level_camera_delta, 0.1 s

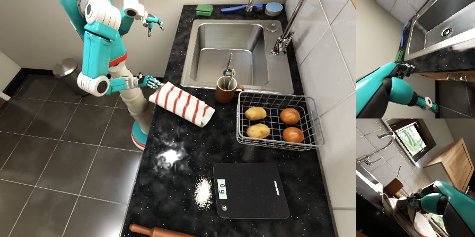R -145 586 502, 87 47 -15, 44 -88 -15, 0, tips 9 29 83, 15 33 83, 2 34 84, -9 28 81, -18 30 72. L -155 496 756, 0 100 0, -82 0 -58, 63, tips 10 8 81, 14 -69 82, 3 -70 83, -8 -70 80, -19 -69 68. Camera 625, -8 88 47, 100 9 0

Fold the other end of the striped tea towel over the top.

R501499501499499501503t501490500i499512501m500511500r499518501l497516501 L500500500500500500500
